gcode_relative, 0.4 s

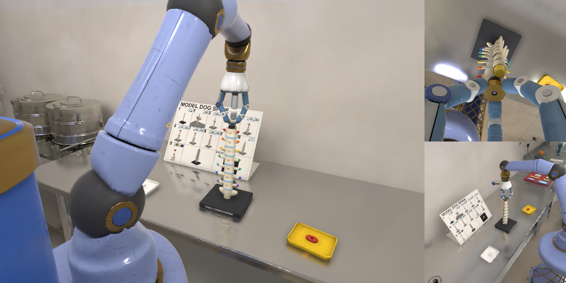R 526 -182 306, 0 0 -100, -44 -90 0, 22, tips 0 -20 146, 16 9 146, -17 9 146. Base. Camera -270 -190 525, 93 8 -35, 10 -99 4

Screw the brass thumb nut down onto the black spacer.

G91 G1 X0.6 Y0.3 Z0.3 A0.2 B0.1 C-37.1 S7.3
